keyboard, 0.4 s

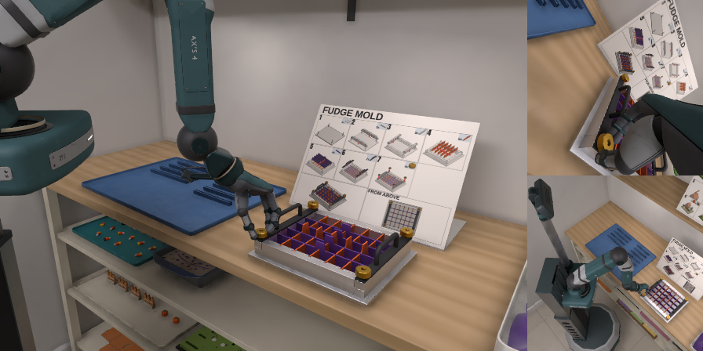R -1 393 792, 22 94 -25, 76 -1 65, 23, tips 17 24 125, 19 64 126, 7 59 124. Base. Camera 1309, 0 33 95, 100 0 0

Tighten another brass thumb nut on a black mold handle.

> z14 thumb -2 -1 -1 index 5 6 -1 middle -1 11 0
